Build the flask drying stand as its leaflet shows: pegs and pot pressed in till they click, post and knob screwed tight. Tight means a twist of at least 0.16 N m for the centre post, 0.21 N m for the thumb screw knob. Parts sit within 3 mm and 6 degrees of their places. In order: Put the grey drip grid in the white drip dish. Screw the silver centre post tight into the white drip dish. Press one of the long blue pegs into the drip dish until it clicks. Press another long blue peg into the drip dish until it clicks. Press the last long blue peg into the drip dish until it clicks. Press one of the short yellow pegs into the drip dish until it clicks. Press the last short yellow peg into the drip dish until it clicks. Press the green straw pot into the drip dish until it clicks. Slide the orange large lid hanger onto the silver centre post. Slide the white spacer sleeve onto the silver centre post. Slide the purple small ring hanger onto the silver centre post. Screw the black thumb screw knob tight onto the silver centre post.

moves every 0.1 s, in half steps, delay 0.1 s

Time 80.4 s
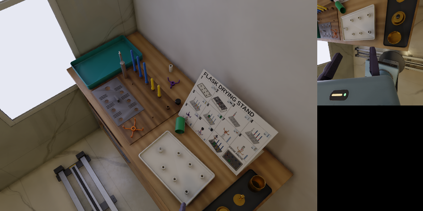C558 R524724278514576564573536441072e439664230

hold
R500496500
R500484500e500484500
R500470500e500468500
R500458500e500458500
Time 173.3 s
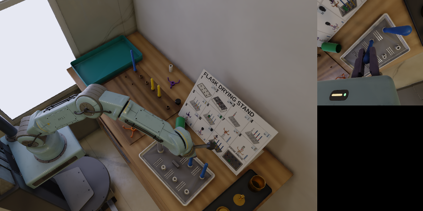C558 R525746343537593508521500402012e434677369

R500498500
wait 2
R500498500
R500498500500500500514
R500498500500500500513
R500498500
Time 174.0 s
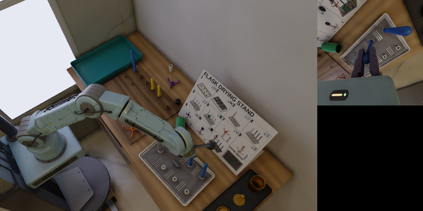C558 R525746343536593508521500402020e434677369

hold
hold
hold
R498496496
R495488493
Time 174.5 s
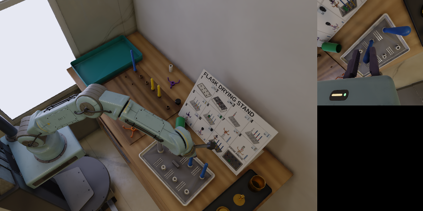C558 R525745342536593508521500402025e434677368

R488468492
R480450495500500500505
R470444519500496500500
R463452547500490500500
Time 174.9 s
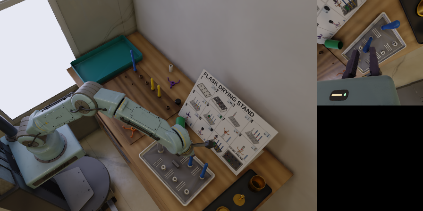C558 R522737341536593508521500402030e431673368

R459468576500486500500
R455482592500484500500e452452538
R453492600500480500500e452456535
R453494600499478501500e456464533
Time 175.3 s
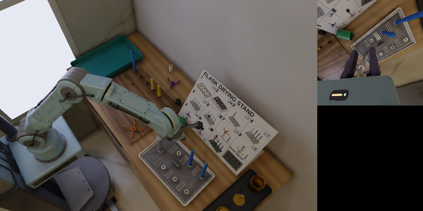C558 R513731358536593512532500405030e421662375

R453496603499474501500
R456498600500472500500
R454500599501472501500
R453500600501470501500
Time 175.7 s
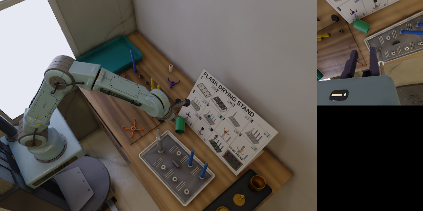C558 R503731380533593518550500413030e412655382

R453500603500470500500
R453500600500472500500
R453500600500474500500
R453500600500476500500
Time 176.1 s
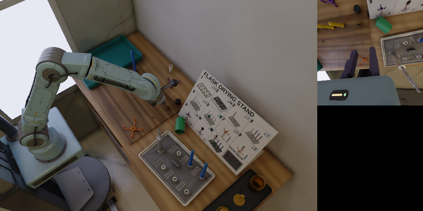C558 R492731403528593525568500426030e405651388

R453502600500478503500
R454504599500480503500
R453506600500484500500
R453504600500486500500
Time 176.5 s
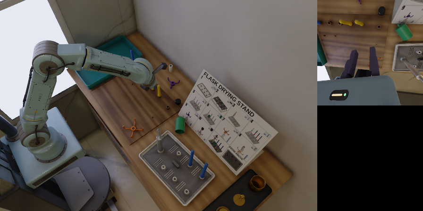C558 R481732427523593529579500439030e398649396

R453504600500488500500
R454506599500488500500
R454506599500488500500
R454506599500488500500e488506535
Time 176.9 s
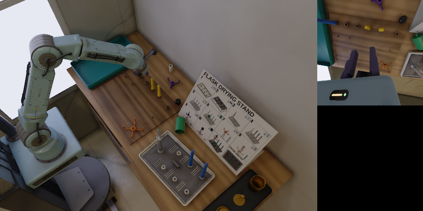C558 R472733446520593531584500446030e394649402

R454506599500488500500
R454506599500488500500
R453506600500488500500
R456506597500490500500
